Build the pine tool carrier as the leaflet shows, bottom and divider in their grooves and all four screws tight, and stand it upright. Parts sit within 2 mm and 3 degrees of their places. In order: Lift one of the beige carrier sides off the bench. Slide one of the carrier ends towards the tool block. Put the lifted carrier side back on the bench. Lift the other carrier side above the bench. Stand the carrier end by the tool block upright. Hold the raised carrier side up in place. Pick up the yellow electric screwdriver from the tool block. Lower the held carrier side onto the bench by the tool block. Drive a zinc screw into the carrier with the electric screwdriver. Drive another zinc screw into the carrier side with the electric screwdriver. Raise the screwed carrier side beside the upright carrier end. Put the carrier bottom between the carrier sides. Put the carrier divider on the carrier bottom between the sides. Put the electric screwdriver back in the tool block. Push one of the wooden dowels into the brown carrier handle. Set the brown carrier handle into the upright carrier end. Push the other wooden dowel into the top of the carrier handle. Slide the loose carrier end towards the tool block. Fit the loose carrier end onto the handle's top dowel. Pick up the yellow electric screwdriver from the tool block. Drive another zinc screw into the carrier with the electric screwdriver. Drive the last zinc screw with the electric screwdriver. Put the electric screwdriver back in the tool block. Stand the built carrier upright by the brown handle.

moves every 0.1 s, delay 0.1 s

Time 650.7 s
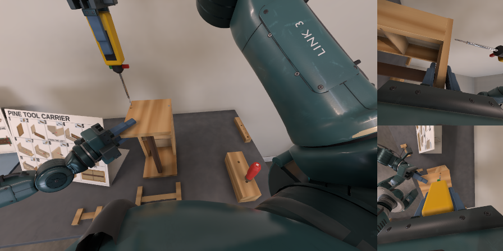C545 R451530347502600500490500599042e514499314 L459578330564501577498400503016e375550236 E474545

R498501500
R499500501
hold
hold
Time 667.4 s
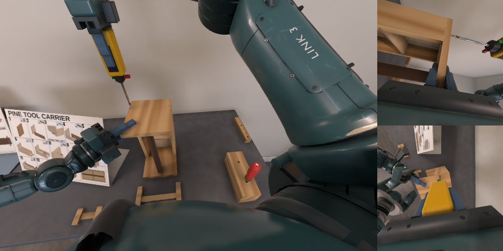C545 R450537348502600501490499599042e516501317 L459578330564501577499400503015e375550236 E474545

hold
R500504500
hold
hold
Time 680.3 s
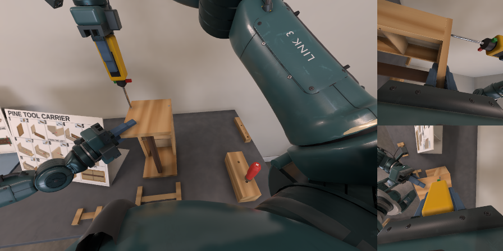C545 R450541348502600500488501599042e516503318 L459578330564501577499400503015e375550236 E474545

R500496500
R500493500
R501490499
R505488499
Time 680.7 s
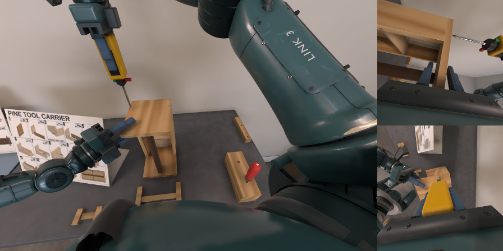C545 R450539348502600500488501599042e516502317 L459578330564502577499400503040e375550236 E474545

R511487500
R519489500 L499500498
R526491499 L498500496
R534494498 L495500493
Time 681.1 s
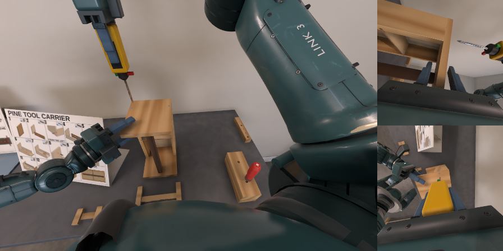C545 R455535348502600500488500599042e524498319 L459578330564501577499400503040e375550235 E474545

R539496498500501500500 L493500491
R541499498 L489500487
R541500498 L487500484
R543500499499500500500 L486500483
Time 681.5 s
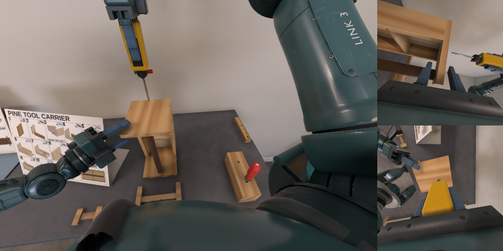C545 R472534348502600500489500599042e543496323 L455578325564502577499400503040e373549228 E474545

R544499499e545499500 L486500483500500500530
R544498497500501500500 L485501482
R544497497500501500500 L485502481
R542499497 L485505480
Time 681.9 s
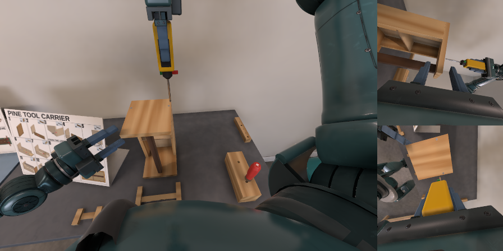C545 R491534347501600500489500599042e563497323 L449578317564502577499400503057e371547218 E474545

R541503497 L485508479
R538509497 L485509479
R536514496 L486509480
R535520494e535515493 L489508483
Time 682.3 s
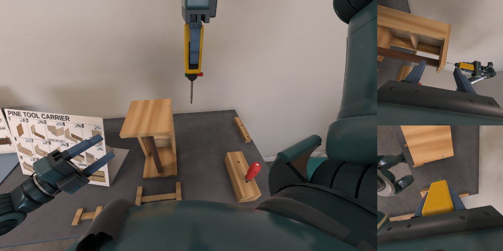C545 R508537346501600500489500599042e579502321 L442581309564502577499400503070e371545208 E474545

R534524493 L491507486
R533526492 L494505490
R533526492 L496503494
R533526492
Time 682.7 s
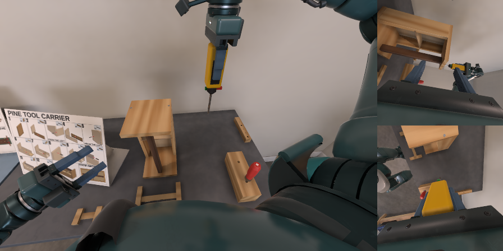C545 R522547343501600500489500599042e594511318 L439584303564502577499400503070e371545203 E474545

R532525492
R531525491
R529525491
R526526491
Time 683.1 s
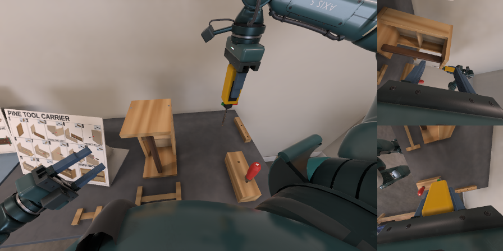C545 R536559339501600500489500599042e606522312 L439584303564502577499400503070e371545203 E474545

R523526491
R520527490
R518527489
R517527489
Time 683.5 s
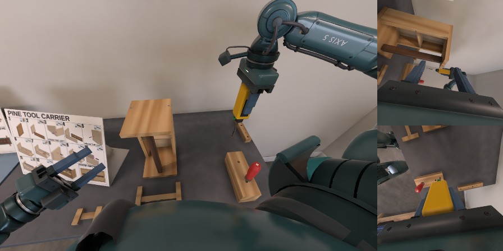C545 R546571335501600500489500599042e615533304 L439584303564502577499400503070e371545203 E474545

R516526489
R515526489
R513526489
R511524491
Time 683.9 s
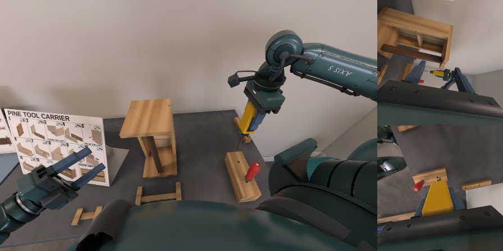C545 R553583330501600500489500599042e620542296 L439584303564502577499400503070e371545203 E474545

R508521492
R505518495
R503515497e503509493
R501512498
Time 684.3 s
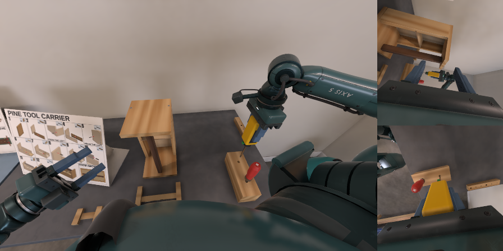C545 R556592328502600500490500599042e622546291 L439584303564502577499400503070e371545203 E474545

R499509499
R500506499
R500503499
hold
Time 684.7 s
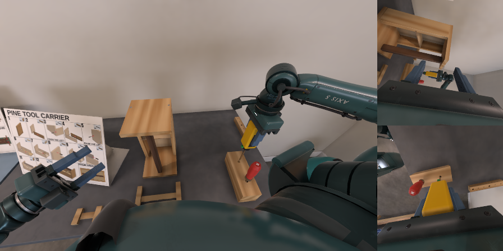C545 R556595327502600500489500599042e622546291 L439583303564502577499400503070e371545203 E474545

hold
R500499500
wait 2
R500501501
R500503502
R500504501500499500500
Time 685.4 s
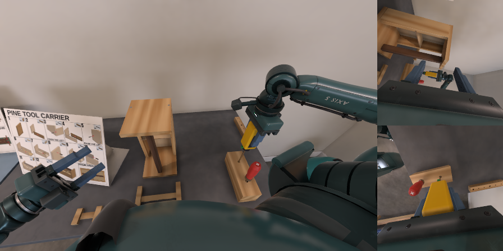C545 R556596327501600500490500599042e622546291 L439583303564502577499400503070e371545203 E474545

R500504500
R500505500
R500505500
R501505500
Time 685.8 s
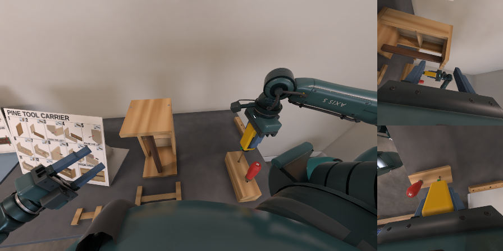C545 R556598328501600500489500599042e622546291 L439583303564502577499400503070e371545203 E474545

R500504500
R500504500
R499505500
R500505500
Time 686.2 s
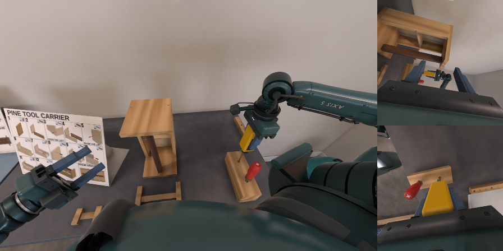C545 R556601328501600500489500599042e622546291 L439583303564502577499400503070e371545203 E474545

R500505500e500496500
R500505500
R500505500
R500505500 L500501500
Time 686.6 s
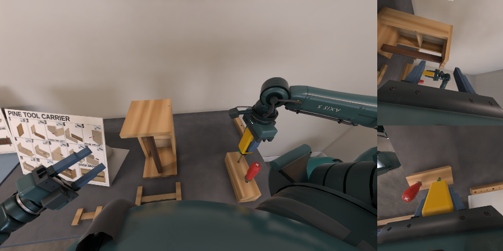C545 R556605328501600500489500599042e622546291 L439584303564502577499400503070e371545203 E474545

R499504500
R499504500
R500505500
R500505500
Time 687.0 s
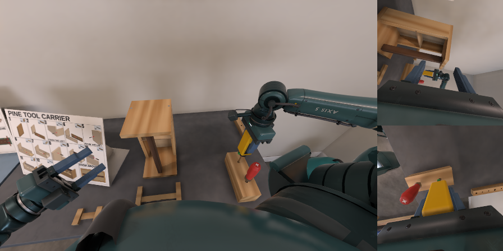C545 R556607328502600500489501599042e622546291 L439584303564502577499400503070e371545203 E474545

R500505500
R501504500
R501505500
R500505500
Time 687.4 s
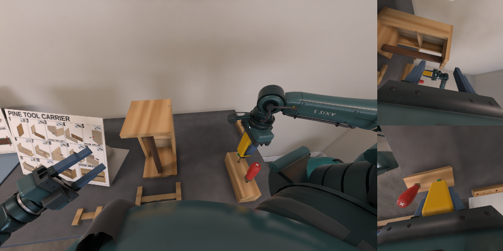C545 R556609327501600500489501599042e622546291 L439584303564502577499400503070e371545203 E474545

R500505500
R500505500
R500505500
R500504500
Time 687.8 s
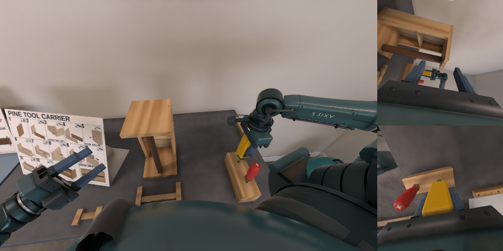C545 R556612327501600500489500599042e622546291 L439584303564502577499400503070e371545203 E474545

R500504500
R500504500
R500504500
R500503500
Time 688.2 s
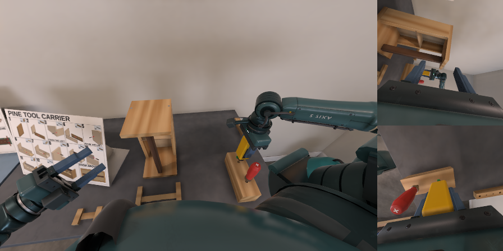C545 R556614327501600500489500599042e622545292 L439584303564502577499400503070e371545203 E474545

hold
hold
R500499500
hold
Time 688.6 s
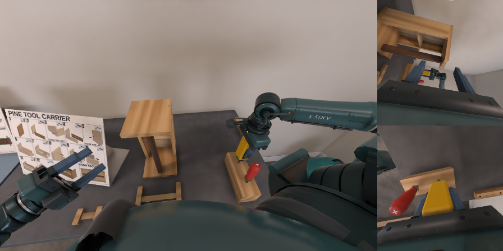C545 R556614328501600500489500599042e622545292 L439585303564502577499400503070e371545203 E474545

hold
R500499500
hold
hold
R500500500500500500523
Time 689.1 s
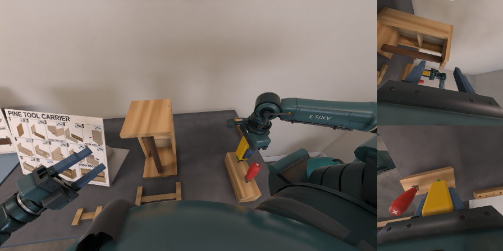C545 R556614327501600500489500599042e622545292 L439584303564502577499400503070e371545203 E474545

hold
hold
hold
hold
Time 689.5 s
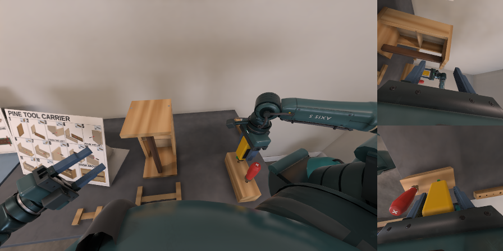C545 R556614328501600500489500599065e622545292 L439584303564502577499400503070e371545203 E474545

hold
R500499500
R500497500
R500493499
R500489499
R500485500
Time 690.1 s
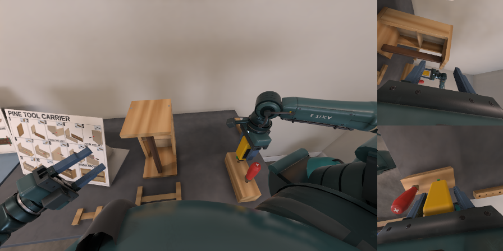C545 R556612327501600500489500599065e622546291 L439584303564502577499400503070e371545203 E474545

R500480500
R500477499
R500475500
R500474501
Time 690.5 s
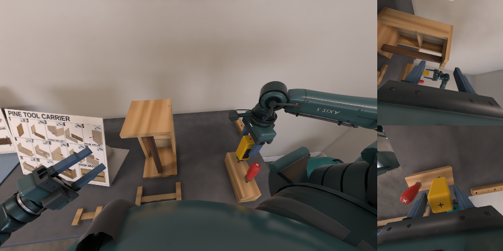C545 R556603327501600500489500599065e623546290 L439584303564502577499400503070e371545203 E474545

R501473501
R503474502
R505477503
R508480505
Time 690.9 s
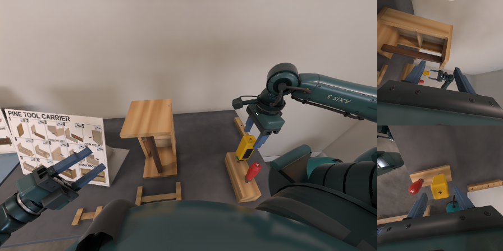C545 R557592328501600500489500599065e623546291 L439584303564502577499400503070e371545203 E474545

R512483508
R516486510
R520489512
R521491513
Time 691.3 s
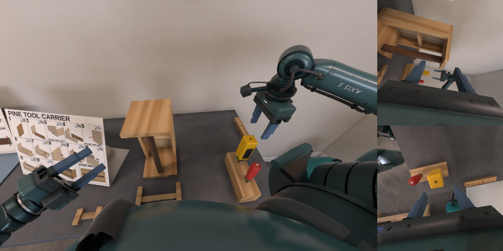C545 R563585331501600500489500599065e623547288 L439584303564502577499400503070e371545203 E474545

R520492513
R517492511
R514493509
R511495507
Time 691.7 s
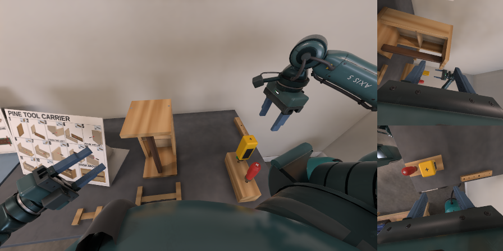C545 R571581337501600500489501599065e624547287 L439584303564502577499400503070e371545203 E474545

R507497505
hold
hold
R500500500
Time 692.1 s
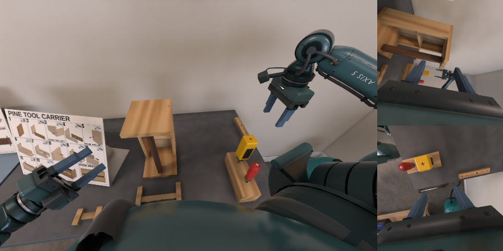C545 R573580338501600500489500599065e624547287 L439584303564502577499400503070e371545203 E474545

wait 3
L499501500501500502500
L497504501501499506500
L495507502502498510500
L493509503503498514500
